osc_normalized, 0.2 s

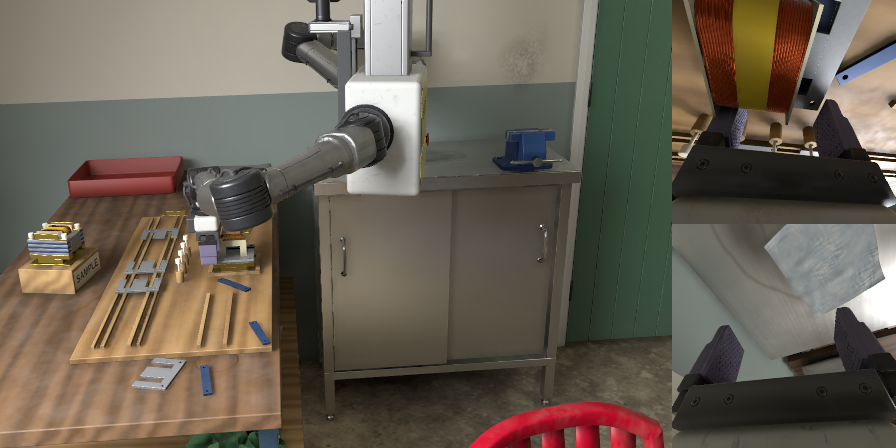R 48 -623 283, 0 0 -100, 0 100 0, 94. L 394 288 60, 0 0 -100, -23 97 0, 69. Base. Camera -167 1787 703, 16 -92 -35, -99 -16 -2

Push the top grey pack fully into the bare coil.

[0.000, 0.000, 0.000, 0.000, 0.000, 0.000, -1.00, 0.000, 0.000, 0.013, 0.000, 0.000, 0.000, -0.66, 0.000, 0.000, 0.000]
